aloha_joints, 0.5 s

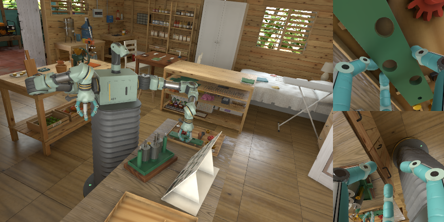R joints 115 54 -83 110 -121 142 22, 409 -284 329, 0 0 -100, -96 29 0, 46, tips 0 -31 147, 27 16 147, -27 15 146. L joints 83 69 -99 109 -126 95 138, 417 402 26, -3 3 -100, -59 81 5, 48, tips 0 48 146, 12 -19 142, -16 -19 142. Torso joints 425. Base. Camera 1519 -487 910, -76 48 -43, 49 87 10
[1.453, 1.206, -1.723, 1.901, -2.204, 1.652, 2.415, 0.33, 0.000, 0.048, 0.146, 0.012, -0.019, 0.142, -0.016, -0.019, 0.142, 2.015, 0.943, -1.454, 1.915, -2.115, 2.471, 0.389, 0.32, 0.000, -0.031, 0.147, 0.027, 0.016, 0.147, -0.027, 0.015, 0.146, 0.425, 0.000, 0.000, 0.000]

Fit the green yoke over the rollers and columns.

[1.501, 1.213, -1.717, 1.917, -2.204, 1.715, 2.383, 0.23, 0.000, 0.008, 0.133, 0.010, 0.014, 0.132, -0.018, 0.010, 0.135, 2.015, 0.946, -1.453, 1.918, -2.114, 2.471, 0.389, 0.32, 0.000, -0.031, 0.147, 0.027, 0.016, 0.147, -0.027, 0.016, 0.146, 0.426, 0.000, 0.000, 0.000]
